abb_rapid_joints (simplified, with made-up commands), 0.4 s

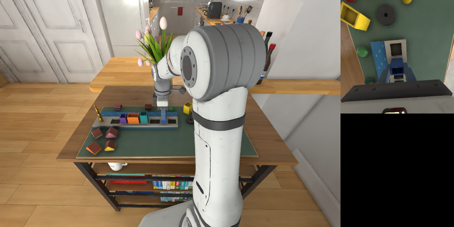R joints -3 13 109 0 58 108, 519 22 77, 0 -1 -100, -97 26 0, 35. Torso joints 455. Base. Head -15 42. Camera 4 128 553, 72 -19 -67, -26 -97 0
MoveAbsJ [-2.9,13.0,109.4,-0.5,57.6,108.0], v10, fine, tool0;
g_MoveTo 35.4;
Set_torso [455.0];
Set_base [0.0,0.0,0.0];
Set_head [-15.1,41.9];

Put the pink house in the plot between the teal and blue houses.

MoveAbsJ [-3.0,12.8,109.0,-0.5,58.1,108.0], v10, fine, tool0;
g_MoveTo 47.4;
Set_base [0.1,0.0,0.0];
